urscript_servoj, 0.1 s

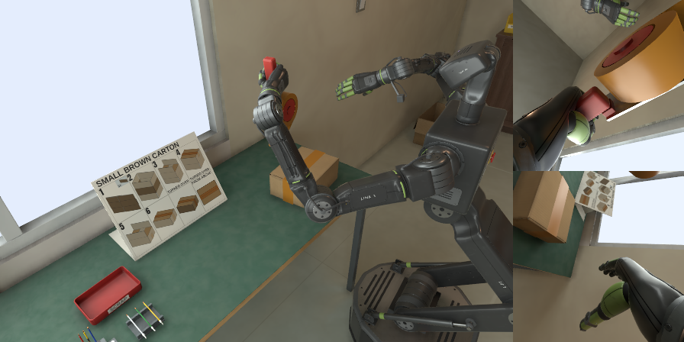R joints 109 56 -81 133 59 -77 11, 460 -192 307, 64 -38 -67, 56 82 7, 96, tips 15 -12 123, 21 106 124, 4 106 125, -12 107 121, -27 103 103. L joints 68 40 -3 83 109 -65 -113, 563 259 535, 92 -36 13, 39 90 -20, 0, tips 5 -53 102, 19 -33 73, 6 -33 73, -9 -28 72, -19 -30 73. Torso joints 321. Base. Camera -94 1117 942, 52 -62 -58, -79 -60 -6
servoj([1.8974, 0.9788, -1.4083, 2.3279, 1.0336, -1.3397, 0.1902]) # right
rq_move(0) # right
set_thumb([0.015, -0.012, 0.123]) # right
set_index([0.021, 0.106, 0.124]) # right
set_middle([0.004, 0.106, 0.125]) # right
set_ring([-0.012, 0.107, 0.121]) # right
set_little([-0.027, 0.103, 0.103]) # right
servoj([1.1851, 0.7030, -0.0442, 1.4550, 1.9068, -1.1371, -1.9709]) # left
rq_move(255) # left
set_thumb([0.005, -0.053, 0.102]) # left
set_index([0.019, -0.033, 0.073]) # left
set_middle([0.006, -0.033, 0.073]) # left
set_ring([-0.009, -0.028, 0.072]) # left
set_little([-0.019, -0.030, 0.073]) # left
set_torso([0.321])
set_base([0.000, 0.000, 0.0000])

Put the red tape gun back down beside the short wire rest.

servoj([1.8919, 1.0023, -1.4080, 2.3312, 1.0363, -1.3224, 0.1748]) # right
rq_move(1) # right
set_index([0.021, 0.107, 0.124]) # right
set_middle([0.004, 0.107, 0.125]) # right
set_little([-0.028, 0.105, 0.103]) # right
servoj([1.2000, 0.6976, -0.0642, 1.4595, 1.8928, -1.1310, -1.9518]) # left
set_thumb([0.013, -0.070, 0.088]) # left
set_index([0.019, -0.034, 0.069]) # left
set_middle([0.006, -0.032, 0.070]) # left
set_ring([-0.009, -0.028, 0.068]) # left
set_little([-0.016, -0.029, 0.067]) # left
set_base([0.000, 0.008, 0.0067])
